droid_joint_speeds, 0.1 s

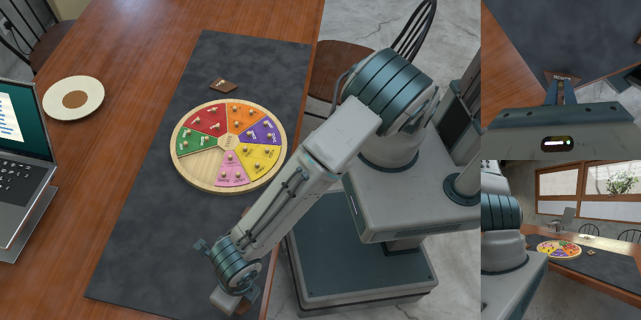R joints -47 41 -14 100 15 41 67, 482 316 795, 0 0 -100, -67 -74 0, 12. Torso joints 449. Base. Camera 500 556 1661, -7 -56 -82, -99 13 -1

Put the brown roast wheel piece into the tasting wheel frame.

[0.44, -0.31, 0.20, 0.38, -0.25, -0.12, -1.00, 0.99, 0.000, 0.000, 0.000, 0.00]
